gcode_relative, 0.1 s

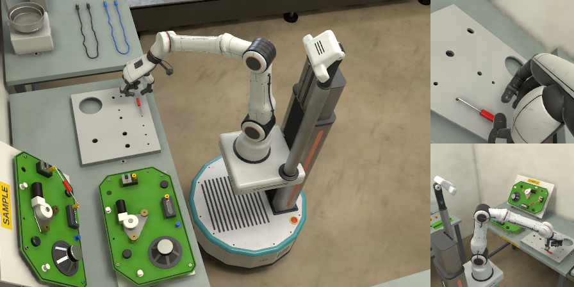R 521 -281 51, 0 1 -100, 100 4 0, 11, tips 24 44 155, 25 90 157, 9 62 105, -14 57 94, -30 55 85. Base. Camera 690 1105 1601, -23 -55 -80, -96 26 9

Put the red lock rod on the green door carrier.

G91 G1 X-0.2 Y-0.1 Z-5.1 A0.0 B0.0 C0.0 S10.4
